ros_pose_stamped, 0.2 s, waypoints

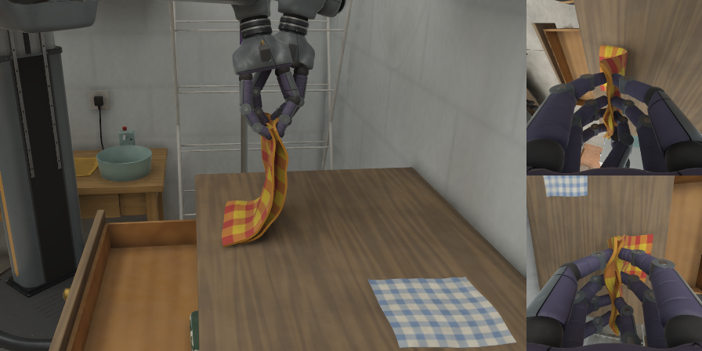R 851 -36 991, 31 -8 -95, -67 -72 -16, 2, tips 22 -7 176, 22 14 176, -22 11 176, -22 -10 176. L 797 33 986, -4 -28 -96, 72 66 -22, 2, tips 22 2 176, 22 -19 177, -22 -18 177, -22 3 176. Camera 1467 -866 1314, -57 73 -38, 79 62 1
right_pose: {position: {x: 0.8512, y: -0.0361, z: 0.9911}, orientation: {x: -0.915, y: 0.371, z: -0.158, w: 0.021}}
right_gripper: {position: 0.0018}
right_thumb: {thumb_x: 0.0220, thumb_y: -0.0069, thumb_z: 0.1758}
right_index: {index_x: 0.0221, index_y: 0.0141, index_z: 0.1764}
right_middle: {middle_x: -0.0221, middle_y: 0.0110, middle_z: 0.1764}
right_ring: {ring_x: -0.0221, ring_y: -0.0097, ring_z: 0.1755}
left_pose: {position: {x: 0.7966, y: 0.0326, z: 0.9863}, orientation: {x: 0.390, y: 0.910, z: -0.138, w: 0.037}}
left_gripper: {position: 0.0016}
left_thumb: {thumb_x: 0.0216, thumb_y: 0.0018, thumb_z: 0.1756}
left_index: {index_x: 0.0221, index_y: -0.0190, index_z: 0.1768}
left_middle: {middle_x: -0.0221, middle_y: -0.0182, middle_z: 0.1769}
left_ring: {ring_x: -0.0221, ring_y: 0.0034, ring_z: 0.1764}

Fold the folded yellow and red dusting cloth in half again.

right_pose: {position: {x: 0.8611, y: -0.0257, z: 0.9759}, orientation: {x: -0.913, y: 0.369, z: -0.167, w: 0.041}}
right_gripper: {position: 0.0000}
right_thumb: {thumb_x: 0.0219, thumb_y: 0.0274, thumb_z: 0.1539}
right_index: {index_x: 0.0221, index_y: -0.0351, index_z: 0.1433}
right_middle: {middle_x: -0.0221, middle_y: -0.0377, middle_z: 0.1421}
right_ring: {ring_x: -0.0221, ring_y: 0.0369, ring_z: 0.1424}
left_pose: {position: {x: 0.8055, y: 0.0419, z: 0.9689}, orientation: {x: 0.388, y: 0.913, z: -0.120, w: 0.042}}
left_gripper: {position: 0.0000}
left_thumb: {thumb_x: 0.0226, thumb_y: -0.0162, thumb_z: 0.1656}
left_index: {index_x: 0.0221, index_y: 0.0100, index_z: 0.1638}
left_middle: {middle_x: -0.0221, middle_y: 0.0118, middle_z: 0.1629}
left_ring: {ring_x: -0.0221, ring_y: -0.0236, ring_z: 0.1604}
